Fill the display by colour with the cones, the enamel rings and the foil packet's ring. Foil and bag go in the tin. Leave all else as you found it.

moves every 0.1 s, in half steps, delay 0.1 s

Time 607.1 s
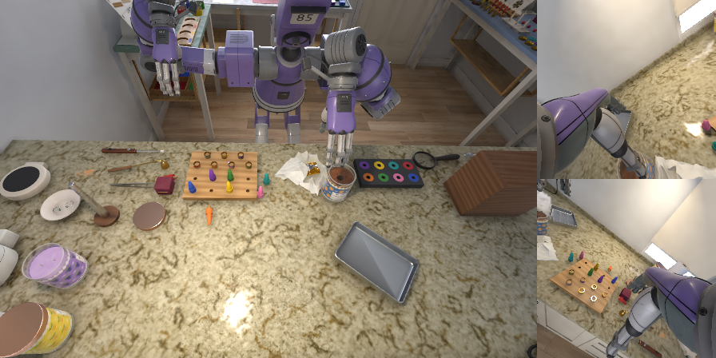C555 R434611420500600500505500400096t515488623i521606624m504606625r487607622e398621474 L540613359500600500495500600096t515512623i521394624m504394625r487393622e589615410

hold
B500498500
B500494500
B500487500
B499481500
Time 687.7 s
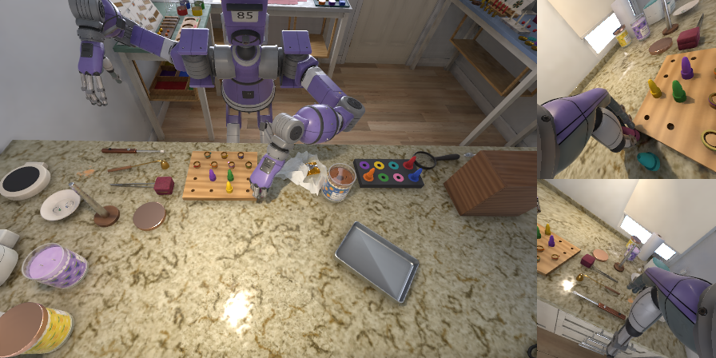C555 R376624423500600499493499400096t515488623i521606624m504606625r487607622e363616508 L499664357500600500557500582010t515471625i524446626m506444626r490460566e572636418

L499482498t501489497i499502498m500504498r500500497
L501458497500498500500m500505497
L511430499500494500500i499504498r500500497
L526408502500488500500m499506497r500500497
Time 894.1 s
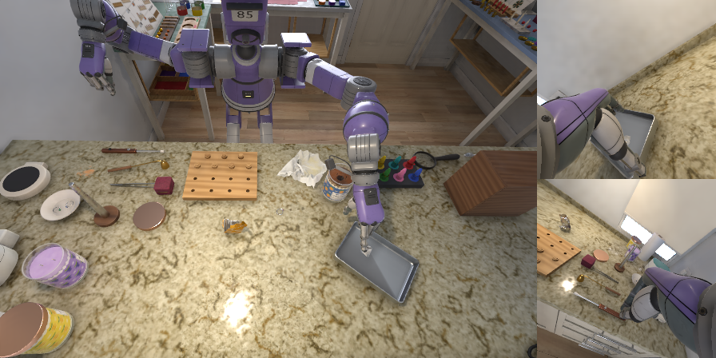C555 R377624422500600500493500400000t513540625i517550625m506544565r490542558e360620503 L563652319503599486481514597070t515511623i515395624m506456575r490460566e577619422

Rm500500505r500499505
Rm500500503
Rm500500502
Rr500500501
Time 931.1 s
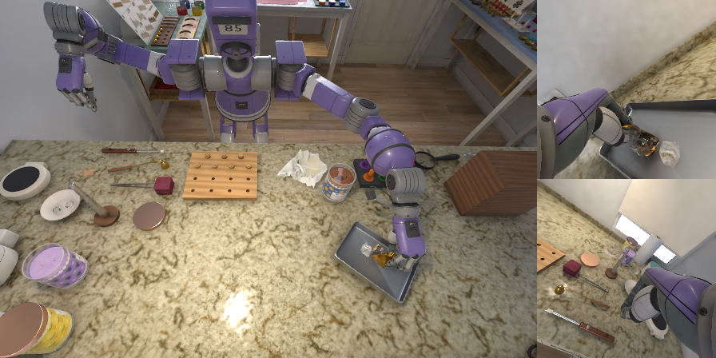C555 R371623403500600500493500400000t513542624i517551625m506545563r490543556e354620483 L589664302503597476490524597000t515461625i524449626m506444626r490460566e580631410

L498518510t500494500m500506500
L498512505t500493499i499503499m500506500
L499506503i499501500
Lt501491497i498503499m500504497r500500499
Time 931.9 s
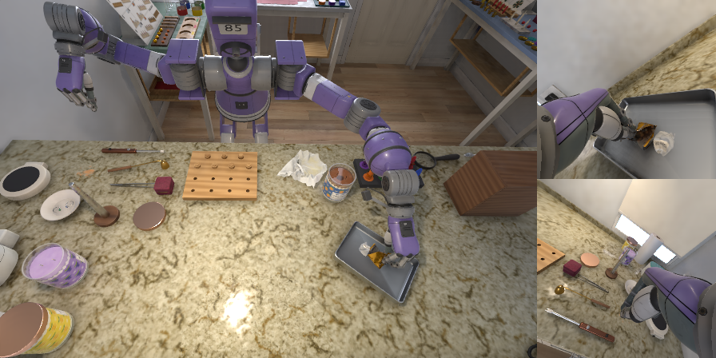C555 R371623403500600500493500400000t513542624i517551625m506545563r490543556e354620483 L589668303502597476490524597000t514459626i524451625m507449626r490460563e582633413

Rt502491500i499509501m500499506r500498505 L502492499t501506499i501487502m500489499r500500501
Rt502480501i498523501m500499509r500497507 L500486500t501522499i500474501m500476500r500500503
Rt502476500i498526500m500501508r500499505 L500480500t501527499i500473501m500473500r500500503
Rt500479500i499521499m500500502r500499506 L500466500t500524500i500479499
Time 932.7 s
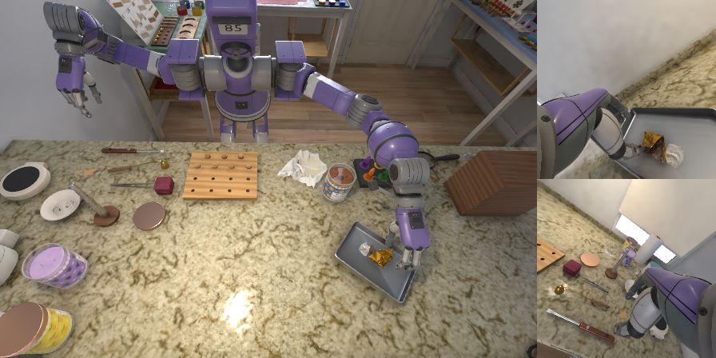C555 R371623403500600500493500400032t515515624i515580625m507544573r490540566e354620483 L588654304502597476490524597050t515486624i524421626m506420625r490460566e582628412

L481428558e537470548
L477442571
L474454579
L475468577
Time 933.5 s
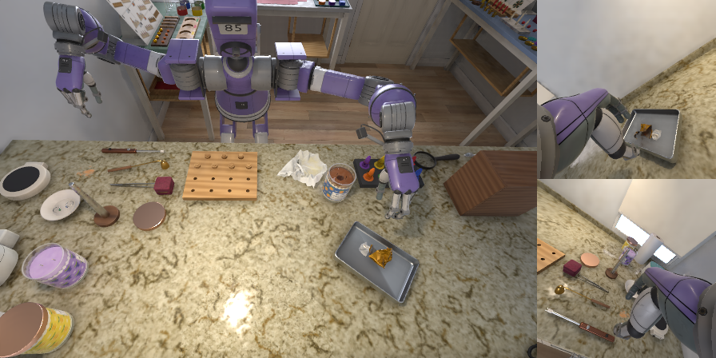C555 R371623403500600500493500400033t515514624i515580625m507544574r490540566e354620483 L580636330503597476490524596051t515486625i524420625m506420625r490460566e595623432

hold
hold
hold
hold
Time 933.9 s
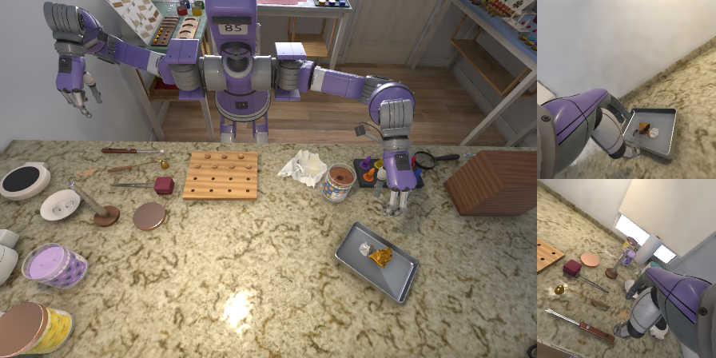C555 R371623403500600500493500400033t515514624i515580625m507544574r490540566e354620483 L580636331503597476490524597051t515486625i524420625m506420625r490460566e596623434

hold
hold
hold
hold
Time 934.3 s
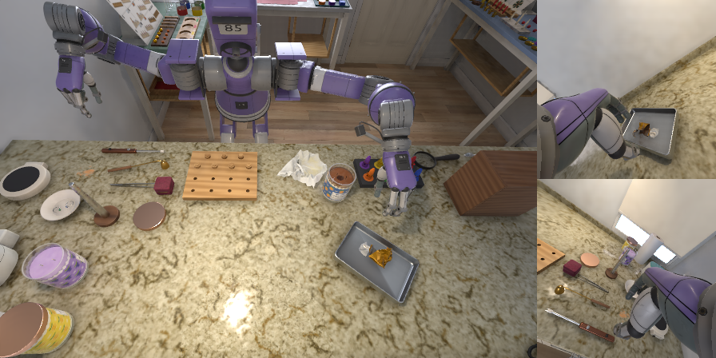C555 R371623403500600500493500400033t515514624i515580625m507544574r490540566e354620483 L580636331502597476490524597051t515486625i524420625m506420625r490460566e596623433

done
